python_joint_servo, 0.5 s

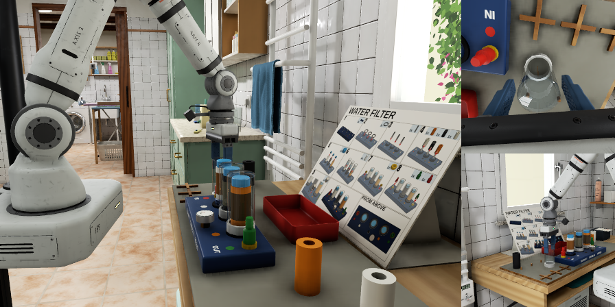R joints -26 18 124 0 38 3, 438 183 101, 0 0 -100, -39 92 0, 66. Torso joints 455. Base. Camera 422 -761 309, 4 98 -18, 100 -4 0
arm.servo_j([-0.451, 0.321, 2.157, 0.001, 0.664, 0.052])
arm.gripper.move(0.066)
torso.move(0.455)
base.move(0.000, 0.000, 0.000)

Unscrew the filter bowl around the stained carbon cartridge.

arm.servo_j([-0.450, 0.260, 2.123, 0.000, 0.758, 0.392])
base.move(0.000, 0.000, 0.001)
